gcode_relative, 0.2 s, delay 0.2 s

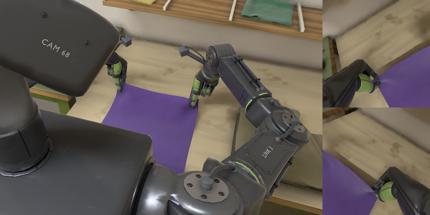R 591 -130 52, -36 21 -91, 93 9 -34, 0, tips 7 40 124, 18 45 123, 7 45 63, -10 43 56, -22 42 51. L 593 127 50, -36 -20 -91, -93 11 34, 0, tips 14 -39 125, 17 -54 126, 7 -45 62, -10 -43 56, -22 -42 51. Base. Camera -138 -209 696, 71 18 -68, 28 -96 3

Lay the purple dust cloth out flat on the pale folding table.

T1 G91 G1 X6.8 Y0.9 Z-3.9 A-0.1 B0.5 C0.0 S0.0
T2 G91 G1 X6.2 Y1.3 Z-3.1 A-0.1 B0.5 C0.0 S0.0
